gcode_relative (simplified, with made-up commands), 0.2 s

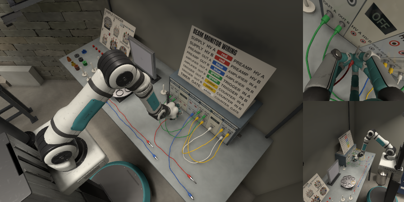R 651 -56 86, 67 4 -74, -17 -96 -20, 9, tips 0 -12 144, 8 -4 142, 5 8 142, -4 15 145, -11 -8 145. Base. Camera 186 -435 1064, 34 46 -82, 74 -67 -7

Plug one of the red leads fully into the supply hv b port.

G91 G1 X7.7 Y-2.1 Z-1.6 A0.3 B-0.3 C-2.3 S0.0
